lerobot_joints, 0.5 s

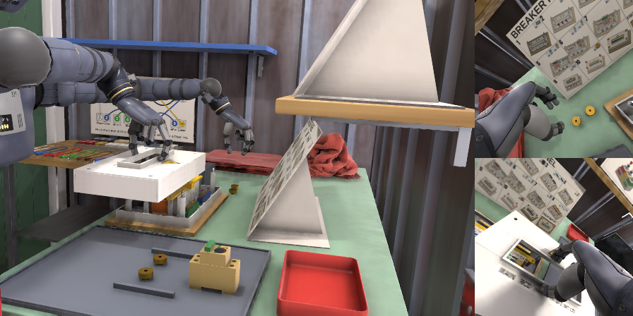R joints 104 24 -92 116 67 -94 99, 487 -29 1002, 0 0 -100, 99 -13 0, 51, tips 15 14 124, 24 80 126, 7 80 126, -10 43 56, -22 42 51. L joints 90 56 -85 78 79 -59 17, 666 364 954, 0 0 -100, -99 13 0, 33, tips 15 -23 124, 24 -71 125, 6 -71 125, -10 -40 66, -22 -39 60. Torso joints 626. Base. Camera 774 -968 1192, -8 98 -19, 99 9 5
{"right_j1.pos": 104.4, "right_j2.pos": 23.8, "right_j3.pos": -91.6, "right_j4.pos": 115.9, "right_j5.pos": 67.0, "right_j6.pos": -94.3, "right_j7.pos": 98.5, "right_grip.pos": 53, "right_thumb_x.pos": 15.3, "right_thumb_y.pos": 13.9, "right_thumb_z.pos": 124.5, "right_index_x.pos": 23.5, "right_index_y.pos": 79.7, "right_index_z.pos": 125.6, "right_middle_x.pos": 6.5, "right_middle_y.pos": 79.8, "right_middle_z.pos": 125.6, "right_ring_x.pos": -9.8, "right_ring_y.pos": 42.5, "right_ring_z.pos": 56.3, "right_little_x.pos": -22.0, "right_little_y.pos": 42.1, "right_little_z.pos": 51.0, "left_j1.pos": 89.6, "left_j2.pos": 56.3, "left_j3.pos": -85.2, "left_j4.pos": 78.0, "left_j5.pos": 79.0, "left_j6.pos": -58.6, "left_j7.pos": 16.7, "left_grip.pos": 34, "left_thumb_x.pos": 14.9, "left_thumb_y.pos": -22.8, "left_thumb_z.pos": 124.4, "left_index_x.pos": 24.1, "left_index_y.pos": -70.7, "left_index_z.pos": 125.2, "left_middle_x.pos": 5.9, "left_middle_y.pos": -70.7, "left_middle_z.pos": 125.3, "left_ring_x.pos": -10.0, "left_ring_y.pos": -40.3, "left_ring_z.pos": 66.1, "left_little_x.pos": -21.5, "left_little_y.pos": -39.2, "left_little_z.pos": 59.5, "t1.pos": 625.8, "forward.pos": 0.0, "left.pos": 0.0, "turn_left.pos": 0.0}

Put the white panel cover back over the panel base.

{"right_j1.pos": 103.2, "right_j2.pos": 5.4, "right_j3.pos": -91.7, "right_j4.pos": 96.8, "right_j5.pos": 66.0, "right_j6.pos": -93.6, "right_j7.pos": 98.2, "right_grip.pos": 37, "right_thumb_x.pos": 16.7, "right_thumb_y.pos": 32.9, "right_thumb_z.pos": 121.4, "right_index_x.pos": 22.6, "right_index_y.pos": 69.7, "right_index_z.pos": 124.6, "right_middle_x.pos": 6.3, "right_middle_y.pos": 70.8, "right_middle_z.pos": 123.6, "right_ring_x.pos": -9.9, "right_ring_y.pos": 42.3, "right_ring_z.pos": 56.4, "right_little_x.pos": -21.7, "right_little_y.pos": 42.1, "right_little_z.pos": 50.9, "left_j1.pos": 89.5, "left_j2.pos": 56.4, "left_j3.pos": -85.3, "left_j4.pos": 78.1, "left_j5.pos": 79.0, "left_j6.pos": -58.4, "left_j7.pos": 16.7, "left_grip.pos": 34, "left_thumb_x.pos": 15.1, "left_thumb_y.pos": -22.6, "left_thumb_z.pos": 124.4, "left_index_x.pos": 24.0, "left_index_y.pos": -70.7, "left_index_z.pos": 125.2, "left_middle_x.pos": 5.9, "left_middle_y.pos": -70.7, "left_middle_z.pos": 125.3, "left_ring_x.pos": -10.1, "left_ring_y.pos": -40.4, "left_ring_z.pos": 66.1, "left_little_x.pos": -20.7, "left_little_y.pos": -39.2, "left_little_z.pos": 58.7, "t1.pos": 627.3, "forward.pos": 0.0, "left.pos": 0.0, "turn_left.pos": 0.0}
